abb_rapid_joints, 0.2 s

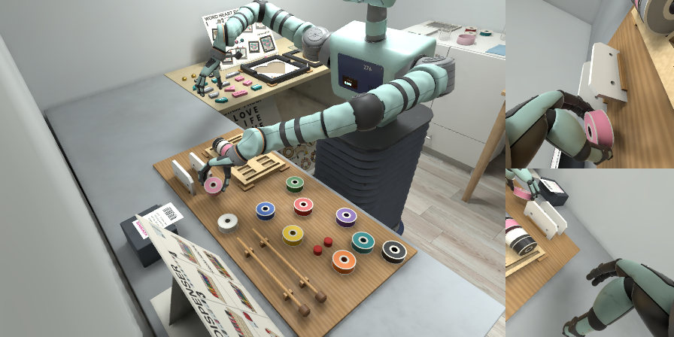R joints 75 107 -60 119 100 -63 58, 492 -383 182, 0 0 -100, 100 0 0, 68, tips 13 -1 105, 20 80 105, 6 79 105. L joints 101 25 -100 58 72 -25 28, 709 -37 59, 42 5 -91, -56 80 -21, 50, tips 13 -7 105, 20 -70 106, 5 -71 105. Torso joints 193. Base. Camera 1026 654 704, -44 -65 -62, -80 59 -6
T_ROB_R: MoveAbsJ [74.6,106.9,-60.3,118.8,99.9,-63.3,57.7], vmax, fine, tool0;
T_ROB_R: g_MoveTo 67.8;
T_ROB_R: Set_thumb [12.7,-0.8,104.7];
T_ROB_R: Set_index [20.5,79.6,105.5];
T_ROB_R: Set_middle [5.6,79.4,105.4];
T_ROB_L: MoveAbsJ [101.4,25.1,-99.9,58.2,72.5,-24.7,28.0], vmax, fine, tool0;
T_ROB_L: g_MoveTo 50.3;
T_ROB_L: Set_thumb [12.7,-7.4,104.8];
T_ROB_L: Set_index [20.4,-70.0,105.8];
T_ROB_L: Set_middle [5.4,-70.6,105.5];
Set_torso [192.6];
Set_base [0.0,0.0,0.0];

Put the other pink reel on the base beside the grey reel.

T_ROB_R: g_MoveTo 67.5;
T_ROB_R: Set_index [20.4,79.8,105.4];
T_ROB_R: Set_middle [5.6,79.9,105.4];
T_ROB_L: MoveAbsJ [100.6,27.2,-96.8,63.2,68.4,-28.3,41.8], vmax, fine, tool0;
T_ROB_L: g_MoveTo 35.6;
T_ROB_L: Set_thumb [13.0,-20.9,103.8];
T_ROB_L: Set_index [19.7,-63.5,105.4];
T_ROB_L: Set_middle [5.3,-63.0,104.4];
